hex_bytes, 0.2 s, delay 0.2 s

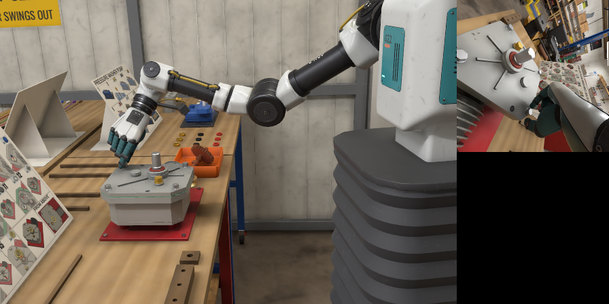R -293 424 1194, -40 91 8, -19 0 -98, 12, tips 14 28 124, 16 66 126, 6 44 74, -10 40 66, -22 39 60. Base. Camera 1442, -1 32 95, 100 4 0

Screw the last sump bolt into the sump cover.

8067FF7FD800800800E4C80681A8007FD7E07FF800800800800800800800800800800800800
